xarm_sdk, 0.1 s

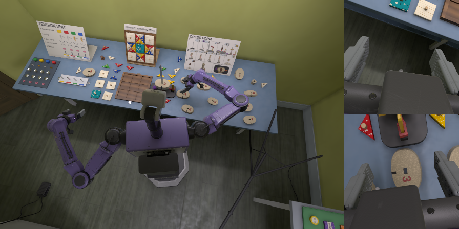R 495 -203 139, 14 53 -84, 97 -25 0, 94. L 295 558 247, 71 -6 -71, -9 -100 0, 94. Base. Camera -198 -67 1331, 36 -2 -93, -8 -100 -1
right.set_servo_cartesian([494.7, -202.5, 139.0, 179.9, -33.1, 75.6])
right.set_gripper_position(850)
left.set_servo_cartesian([294.7, 558.2, 247.5, 179.8, -45.1, -4.9])
left.set_gripper_position(850)
base.move(0.0, 0.0, 0.0)

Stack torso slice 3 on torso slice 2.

right.set_servo_cartesian([478.2, -248.8, 90.6, 179.9, -27.1, 76.1])
left.set_servo_cartesian([294.8, 558.0, 247.6, 179.9, -45.1, -4.9])
base.move(-0.1, 0.0, 0.0)
